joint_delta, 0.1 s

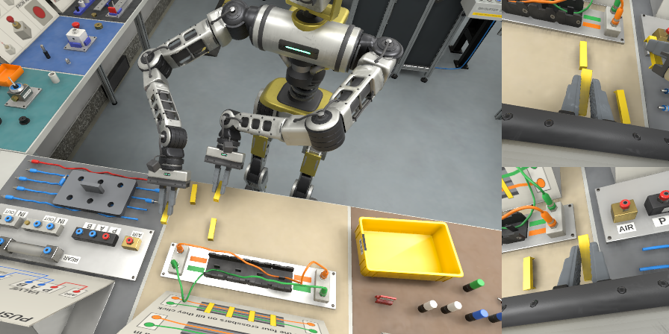R joints 58 47 -75 96 33 -44 -132, 597 -187 78, 74 21 -64, 28 -96 0, 15. L joints 84 -9 -113 88 38 -90 -60, 471 -83 80, 76 13 -64, 18 -98 1, 15. Torso joints 470. Base. Camera 879 194 877, -54 -23 -81, -42 91 2

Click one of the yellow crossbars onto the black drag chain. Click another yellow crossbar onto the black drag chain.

R525486502552511446506485 L536580511590508487500486 B500500500
